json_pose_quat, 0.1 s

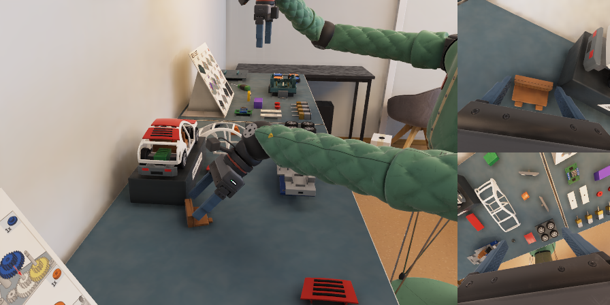R 739 -35 1188, 0 0 -100, 0 -100 0, 110. L 735 588 889, 62 35 -70, 48 -88 0, 88. Camera 418 1312 1336, 29 -88 -38, -95 -32 1
{"right": {"position": [0.739, -0.035, 1.188], "rotation": [0.001, 1.000, 0.000, -0.001], "gripper": 0.110}, "left": {"position": [0.735, 0.588, 0.889], "rotation": [0.097, -0.894, -0.229, -0.373], "gripper": 0.088}}

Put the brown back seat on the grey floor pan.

{"right": {"position": [0.739, -0.035, 1.187], "rotation": [0.001, 1.000, 0.000, 0.000]}, "left": {"position": [0.738, 0.590, 0.877]}}
